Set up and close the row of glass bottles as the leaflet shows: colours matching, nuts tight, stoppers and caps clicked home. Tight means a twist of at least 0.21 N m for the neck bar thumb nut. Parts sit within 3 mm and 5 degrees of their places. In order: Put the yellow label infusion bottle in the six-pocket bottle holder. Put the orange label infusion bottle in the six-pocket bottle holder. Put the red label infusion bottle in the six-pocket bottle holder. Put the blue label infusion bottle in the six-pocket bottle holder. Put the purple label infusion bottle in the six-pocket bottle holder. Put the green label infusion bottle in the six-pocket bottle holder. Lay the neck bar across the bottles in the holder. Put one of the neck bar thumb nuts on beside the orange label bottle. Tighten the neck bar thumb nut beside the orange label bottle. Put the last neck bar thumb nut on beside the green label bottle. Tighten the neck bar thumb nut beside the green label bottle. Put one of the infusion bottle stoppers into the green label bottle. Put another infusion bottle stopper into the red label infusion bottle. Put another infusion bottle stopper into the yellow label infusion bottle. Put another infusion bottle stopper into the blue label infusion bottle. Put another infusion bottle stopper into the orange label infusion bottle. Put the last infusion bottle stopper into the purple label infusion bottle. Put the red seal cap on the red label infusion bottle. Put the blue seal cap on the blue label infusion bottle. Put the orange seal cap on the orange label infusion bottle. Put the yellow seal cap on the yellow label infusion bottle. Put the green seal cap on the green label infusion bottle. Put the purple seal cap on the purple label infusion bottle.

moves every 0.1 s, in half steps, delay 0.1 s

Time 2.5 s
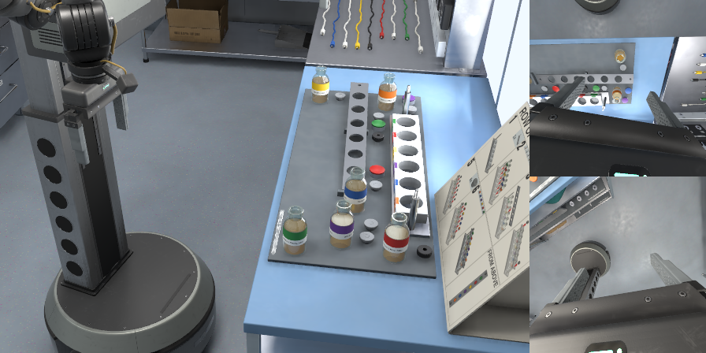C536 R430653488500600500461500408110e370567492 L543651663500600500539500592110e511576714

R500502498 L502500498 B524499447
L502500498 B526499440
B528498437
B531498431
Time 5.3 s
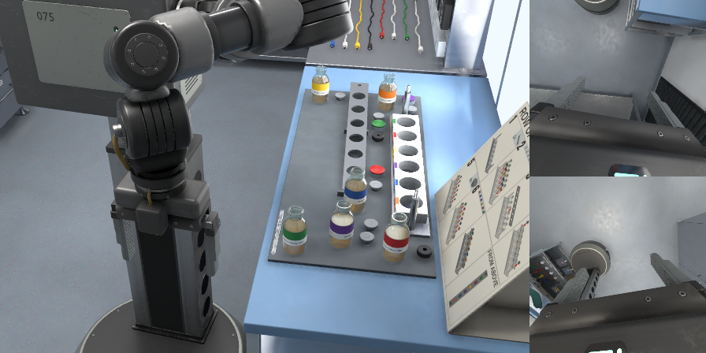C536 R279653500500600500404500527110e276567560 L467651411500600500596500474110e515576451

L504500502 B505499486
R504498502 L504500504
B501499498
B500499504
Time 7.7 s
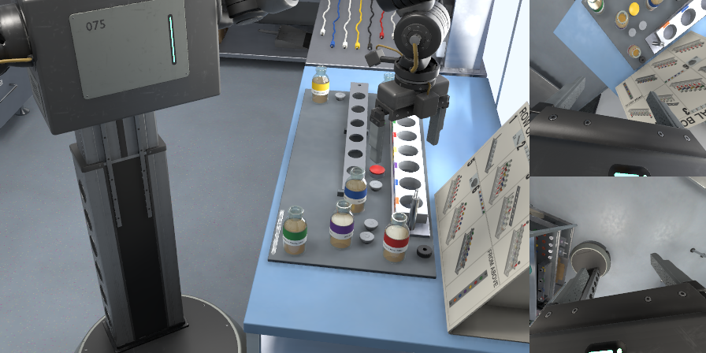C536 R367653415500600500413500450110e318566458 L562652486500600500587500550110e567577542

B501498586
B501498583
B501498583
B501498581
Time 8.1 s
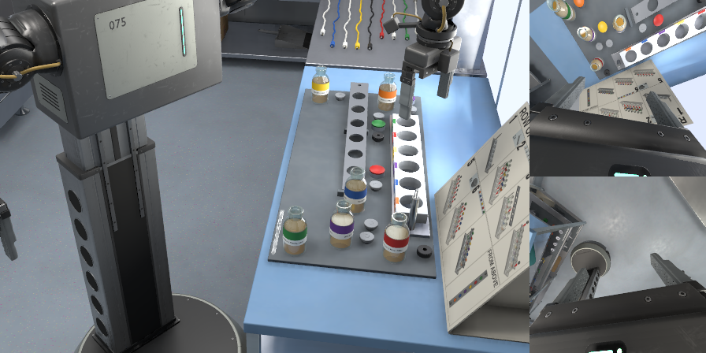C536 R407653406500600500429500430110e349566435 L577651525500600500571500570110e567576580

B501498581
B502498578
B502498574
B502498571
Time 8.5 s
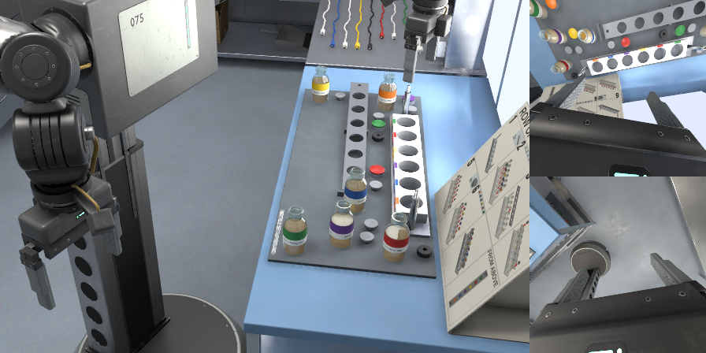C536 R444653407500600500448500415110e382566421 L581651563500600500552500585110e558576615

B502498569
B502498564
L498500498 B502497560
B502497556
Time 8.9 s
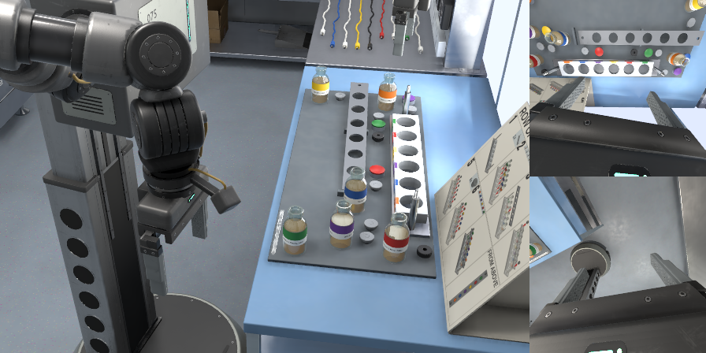C536 R475653415500600500466500406110e412566415 L577651596500600500534500594110e544576642

R498500498 B502497552
B502497546
B502497540
L500498498 B501497536
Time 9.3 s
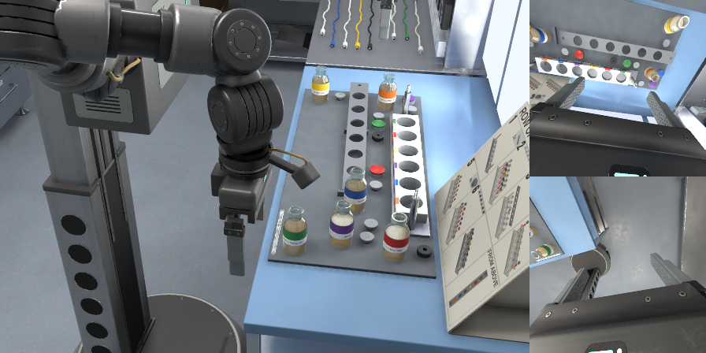C536 R495653423500600500479500402110e435567415 L571652616500600500521500598110e530577660

R498500498 B501497530
B501497523
L500500498 B501497516
R498500498 B501497511
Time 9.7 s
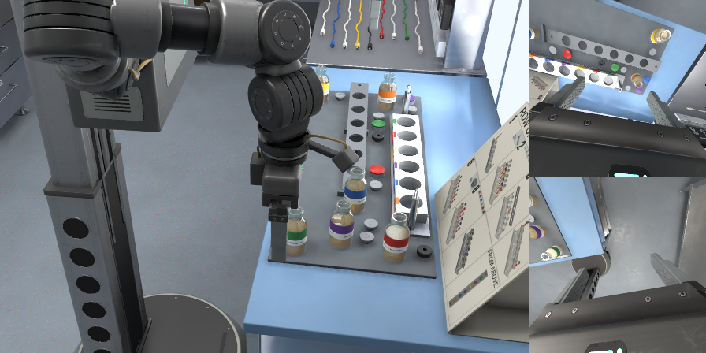C536 R508653431500600500489500401110e449567417 L565651630500600500511500599110e520576669

B501497506
hold
hold
hold
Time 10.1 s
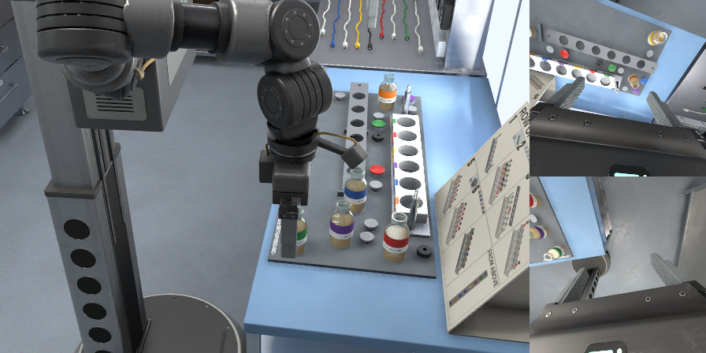C536 R510653432500600500491500400110e452567418 L564651632500600500509500600110e518576671

B500500500
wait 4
L496500502500504500460
L495504507500510500460e492492505
L490510515500518500460e485486510
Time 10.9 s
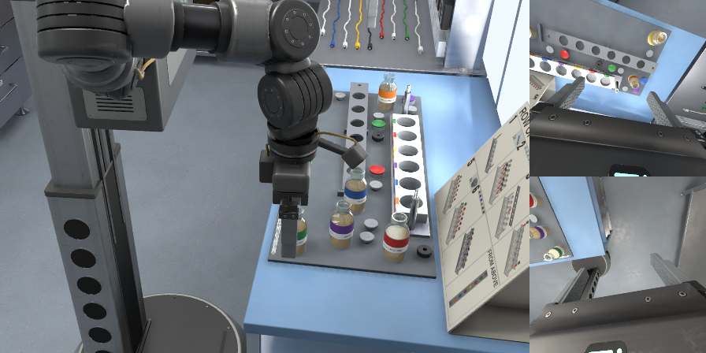C536 R510653432500600500491500400110e452567418 L564651633500600500510500599110e518576672

L484516520500526500460e481484514
L481522524500534500460e480490520
L481526526500538500469e481500526
L479528529500538500500e483510528
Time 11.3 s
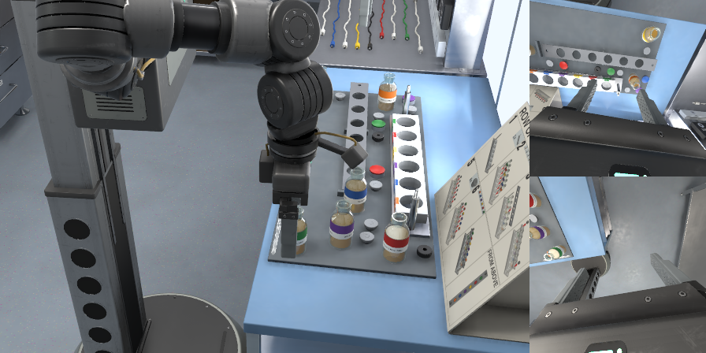C536 R510653432500600500491500400110e452567417 L561655636500600500528500596064e515574674

L479530529500538500500e483512530
L479530529500538500500
L479530527500538500500
L477532527500538500500
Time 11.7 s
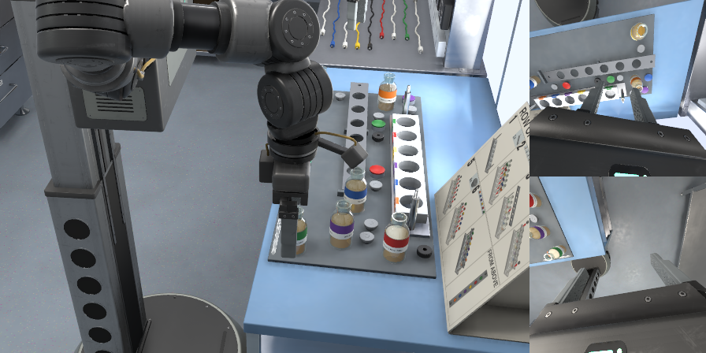C536 R510652432500600500491500400110e452567418 L557661642500600500554500584048e511576680

L479530529500538500500
L479532529500538500500
L479532529500538500500
L479532529500538500500
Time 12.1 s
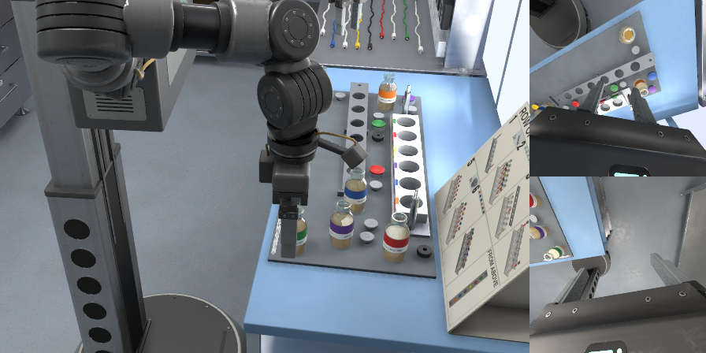C536 R510653432500600500491500400110e452567418 L553668648500600500575500566048e508580687

L479532527500538500500
L479534527500538500500
L479536527500538500500
L479536527500538500500
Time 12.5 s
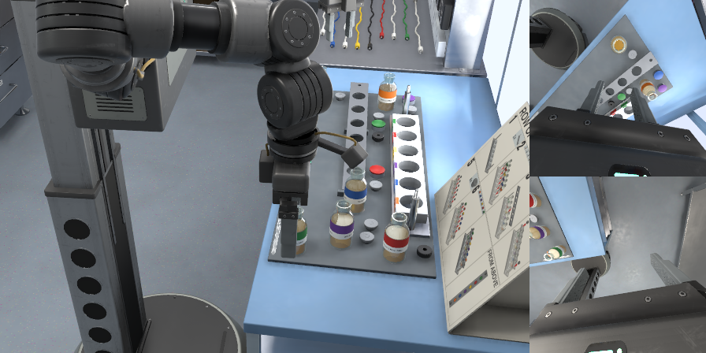C536 R510653432500600500491500400110e452567418 L548675654500600500591500542048e505585692

L479536529500538500500
L479538529500538500500e483538528
L479540527500538500500e483542528
L479544527500538500500
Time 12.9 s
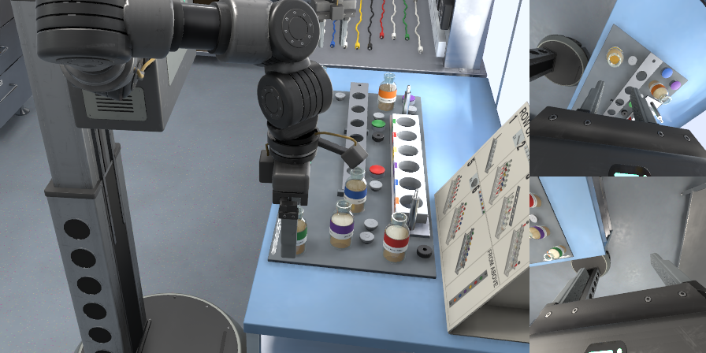C536 R510653432500600500491500400110e452567418 L544683660500600500599500514048e502591698

L481548526500536500500
L484548520500526500500e490538517
L489542513500516500500e493536513
L495530507500508500500e499528506
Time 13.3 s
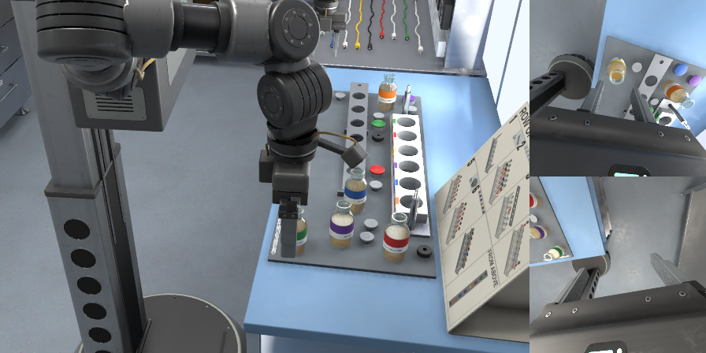C536 R510652432500600500491500400110e452567417 L540693665500600500599500490048e499599702

L498518502e500522504
L500508498e500508502
L500504498e500502500
hold
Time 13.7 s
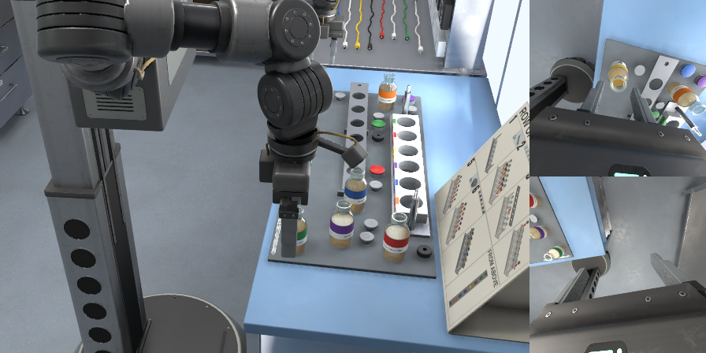C536 R510653432500600500491500400110e452567417 L539697666499600500599500486048e499603703

L500500500
hold
hold
L500516500
L500532500
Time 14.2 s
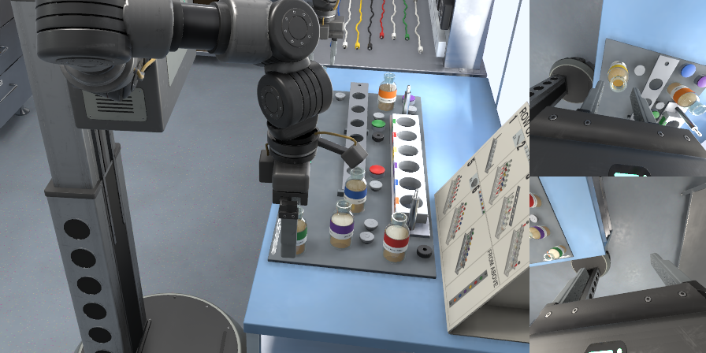C536 R510652432500600500491500400110e452567418 L539698666500600500599500486048e499604703

L500538500
L502534500e502530504
L500522502
hold
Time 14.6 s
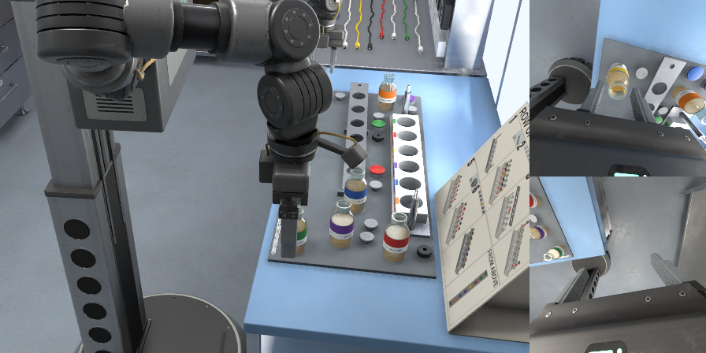C536 R510653432500600500491500400110e452567418 L539705666500600500599500486048e500608703

L500500500
hold
hold
hold
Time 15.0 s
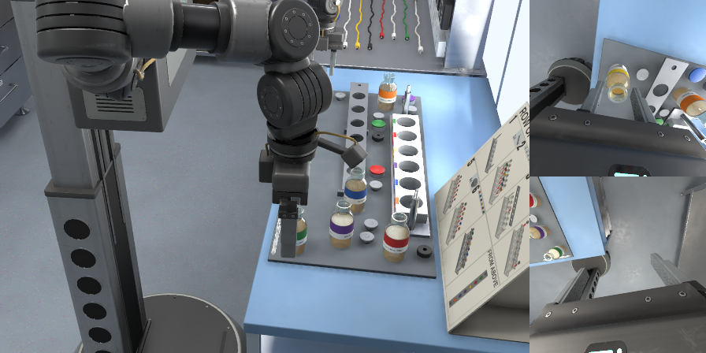C536 R510652432500600500491500400110e452567418 L539706666500600499599500486048e500609703

L500500500500500500474
hold
hold
hold
hold
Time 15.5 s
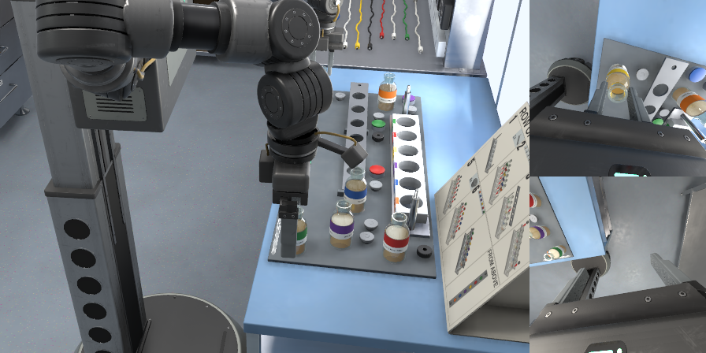C536 R510653432500600500491500400110e452567418 L539706666500600500599500486035e500609703

hold
L500492500
L500480500
L509464487
L520450464
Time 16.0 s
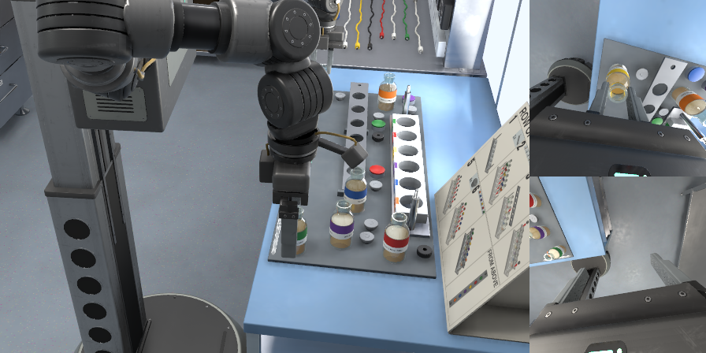C536 R510653432500600500491500400110e452567418 L539704666500600500599500486031e500609703

L535446440
L547454420
L556464409
L558472405e572472421
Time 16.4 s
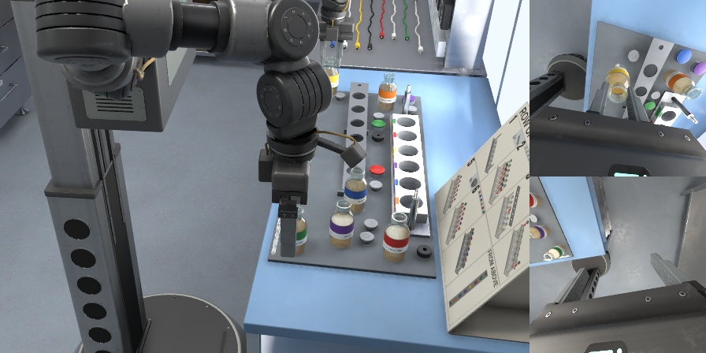C536 R510652432500600500491500400110e452567418 L546694655500600500599500486031e508603696

L558478405e569478416
L560482405500500498500e564480410
L558486407
L557486403
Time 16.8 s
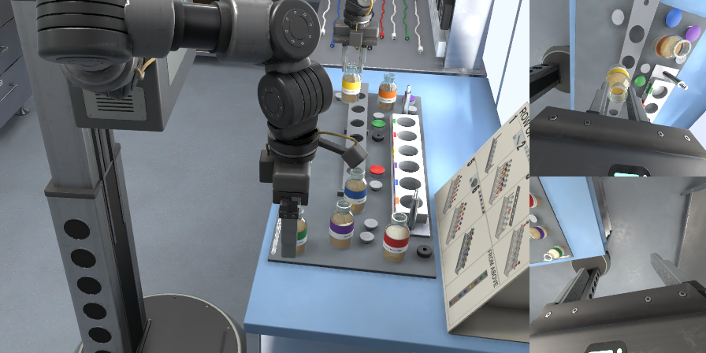C536 R510653432500600500491500400110e452567418 L559690634499600500599501486031e523598678

L558492405
L559494403
L559498403
L559500403
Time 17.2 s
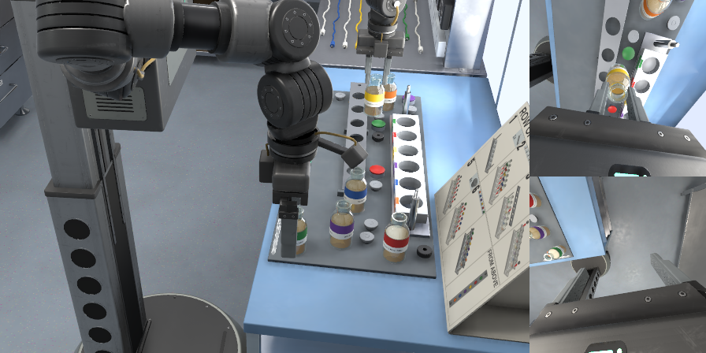C536 R510653432500600500491500400110e452567418 L571688614499600500599501486031e533598657

L558506405
L556510409
L548518422
L532526448
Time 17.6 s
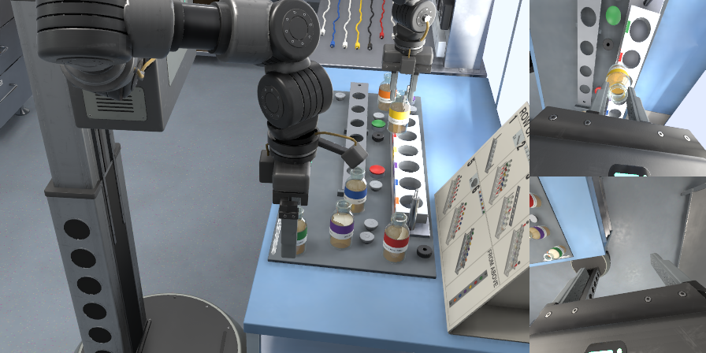C536 R510653432500600500491500400110e452567418 L583689593499600500599501486031e539602632

L517528474
L507520493
L500512502
L498506504
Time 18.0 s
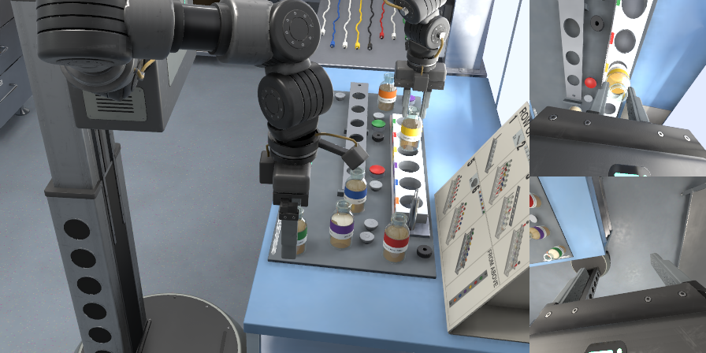C536 R510653432500600500491500400110e452567418 L588694585500600500599500486031e540607620

hold
hold
L500498500
hold
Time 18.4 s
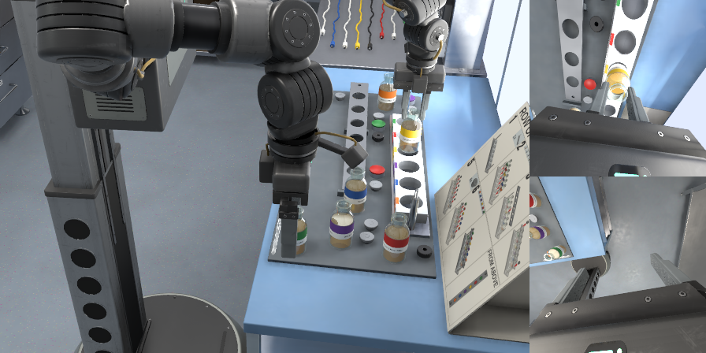C536 R510653432500600500491500400110e452567418 L588695586500600500599500486031e540607621

hold
L500506502
L500516502
L498526500
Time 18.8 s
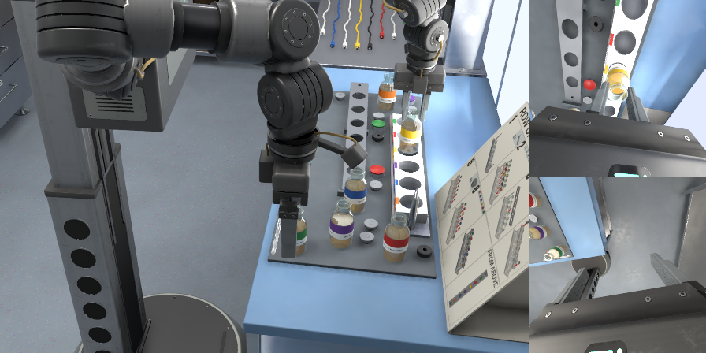C536 R510653432500600500491500400110e452567418 L588696586500600500599500486031e540608621

L498530500
L500528500
L500524500
L498514500
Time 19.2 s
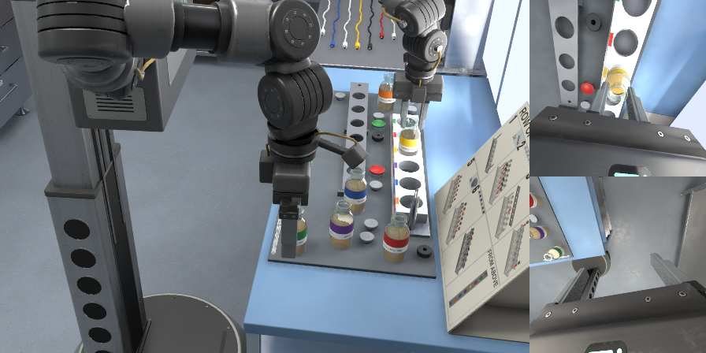C536 R510653432500600500491500400110e452567418 L588703586500600500599500486031e541612620

L500504500
L500500500
Le500494500
hold
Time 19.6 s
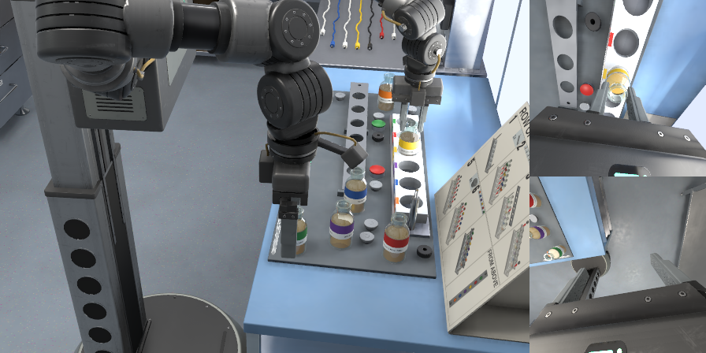C536 R510653432500600500491500400110e452567418 L588704586500600500599500486031e541613620

hold
L500500500500500500517
hold
hold
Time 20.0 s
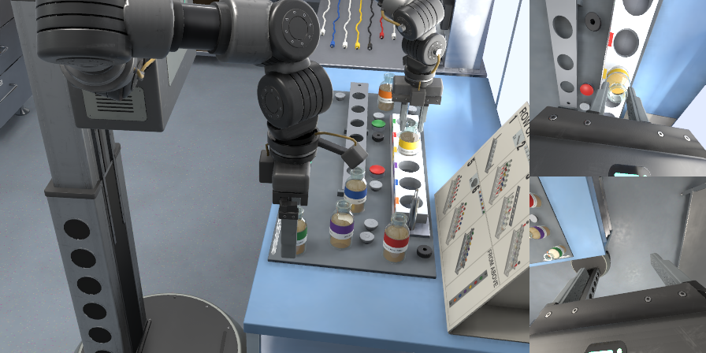C536 R510653432500600500491500400110e452567418 L588704586500600500599500486033e541613620

hold
hold
L500490500
L500476502
L499460508
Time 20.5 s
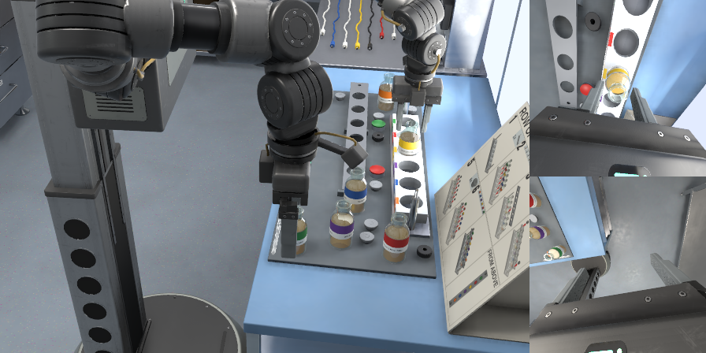C536 R510653432500600500491500400110e452567418 L588703586500600500599500486048e541612620

L498450520
L497452549
L494462575
L497474597
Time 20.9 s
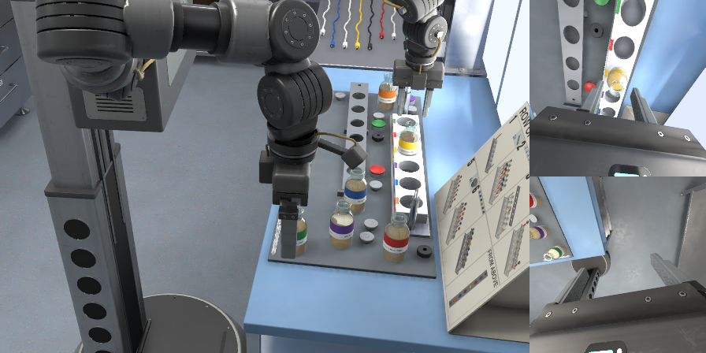C536 R510653432500600500491500400110e452567418 L588694591500600500599500486048e540606626

L497482601e487474580
L496488605
L496490603
L494494603
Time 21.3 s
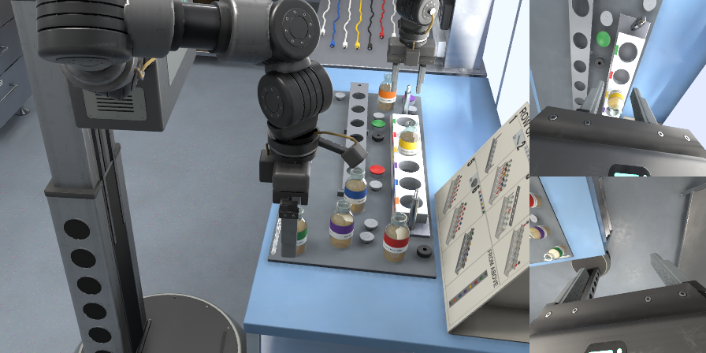C536 R510652432500600500491500400110e452567418 L587690612500600499599500486048e538600643

L496496605
L496502603
L496508603
L495514599
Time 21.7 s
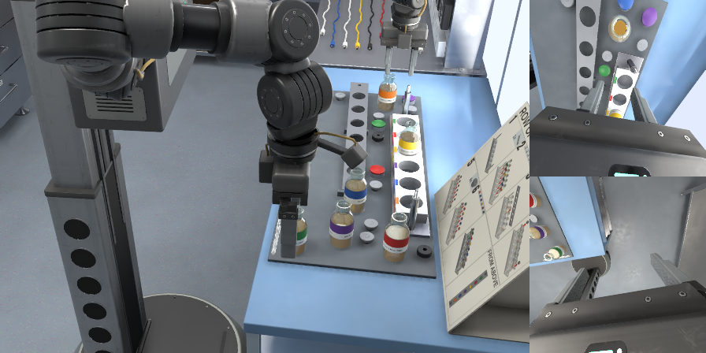C536 R510653432500600500491500400110e452567418 L586689634500600499599500486048e533600659

L496520591
L497528567
L498532538
L500526516
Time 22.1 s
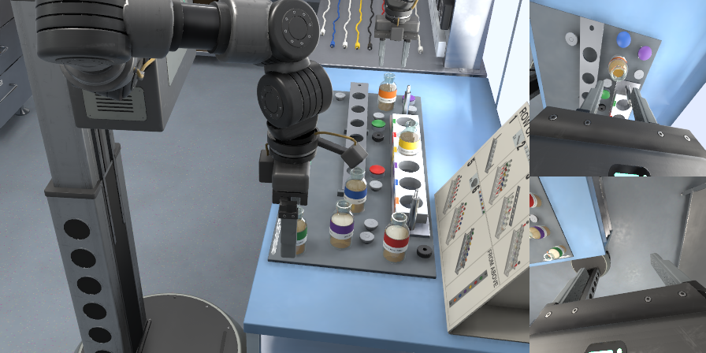C536 R510652432500600500491500400110e452567418 L585693652500600499599500486048e530603668

L500516504
L500508500
L500504498
L500502500
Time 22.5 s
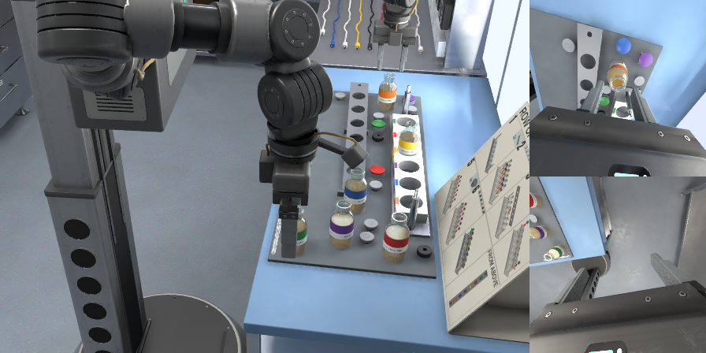C536 R510653432500600500491500400110e452567418 L585697654500600500599500486048e530605669

hold
hold
hold
L500514500
L500530500
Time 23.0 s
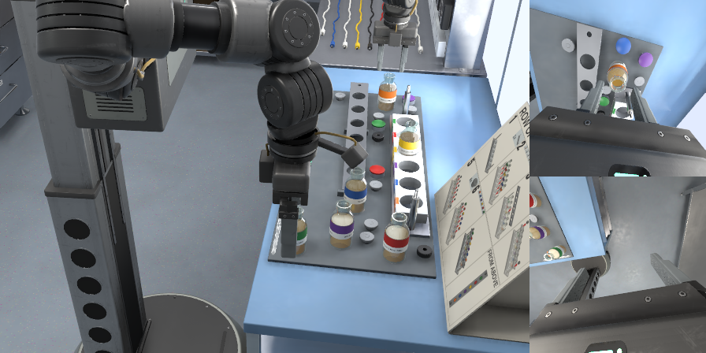C536 R510653432500600500491500400110e452567418 L585698654500600500599500486048e530606669

L500540500
L500536500
L498524500
hold
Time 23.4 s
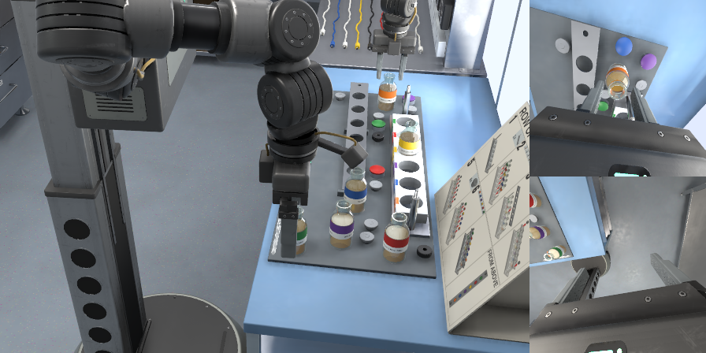C536 R510653432500600500491500400110e452567418 L585705654500600500599500486048e531610668

hold
hold
L500500500500500500474
hold
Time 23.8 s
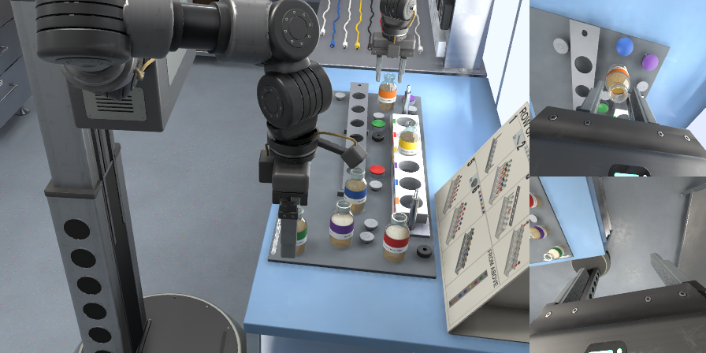C536 R510653432500600500491500400110e452567418 L585706654500600500599500486048e531611668

hold
hold
hold
hold
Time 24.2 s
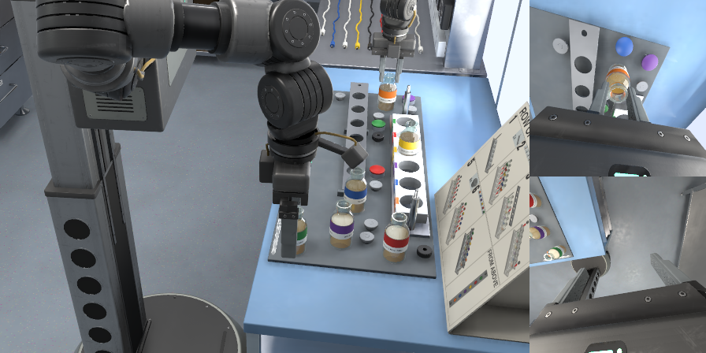C536 R510653432500600500491500400110e452567418 L585706654500600500599500486031e531611668

L500498500
L500490500
L500476498
L497456492500498500500
L496438480500494500500
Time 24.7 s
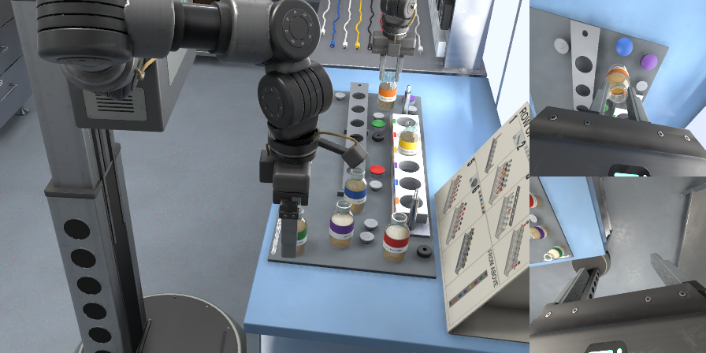C536 R510653432500600500491500400110e452567418 L585704654500600500599500486031e530610668

L492426465500488500500
L488422451500484500500
L486422443500482500500
L485426439500482500500e500446478
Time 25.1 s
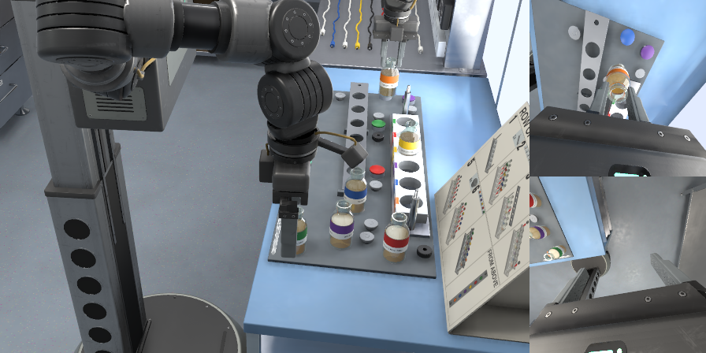C536 R510653432500600500491500400110e452567418 L584690648500600500600500494031e529601668

L486436443500482502500e499448474
L488446449500484500500e499456476
L492464463500488500500e498468482
L494478481e498476486
